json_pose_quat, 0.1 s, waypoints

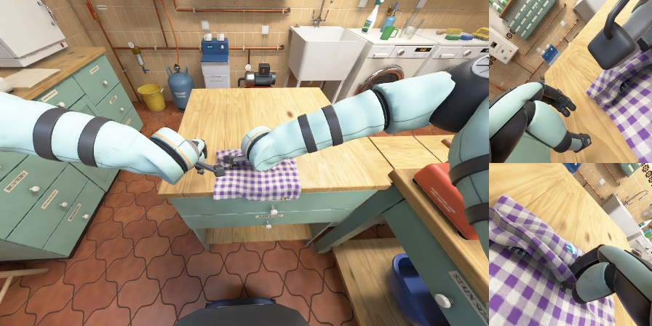R 551 -70 834, 0 0 -100, 97 -25 0, 0, tips 13 38 102, 18 47 104, 4 48 104. L 522 94 891, 14 0 -99, -99 -1 -14, 40, tips 13 -13 104, 18 -65 105, 3 -66 105. Base. Head -3 34. Camera 219 -4 1246, 64 -4 -76, -5 -100 1
{"right": {"position": [0.551, -0.070, 0.834], "rotation": [0.000, -0.791, -0.612, 0.000], "gripper": 0.000, "thumb": [0.013, 0.038, 0.102], "index": [0.018, 0.047, 0.104], "middle": [0.004, 0.048, 0.104]}, "left": {"position": [0.522, 0.094, 0.891], "rotation": [0.051, -0.707, 0.703, -0.050], "gripper": 0.040, "thumb": [0.013, -0.013, 0.104], "index": [0.018, -0.065, 0.105], "middle": [0.003, -0.066, 0.105]}, "base": [0.000, 0.000, 0.000], "head": [-0.052, 0.600]}

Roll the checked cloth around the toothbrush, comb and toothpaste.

{"right": {"thumb": [0.012, 0.030, 0.105], "index": [0.018, 0.050, 0.105], "middle": [0.004, 0.048, 0.105]}, "left": {"rotation": [0.051, -0.707, 0.703, -0.048], "index": [0.018, -0.066, 0.105]}, "base": [0.001, 0.000, 0.000], "head": [-0.052, 0.602]}
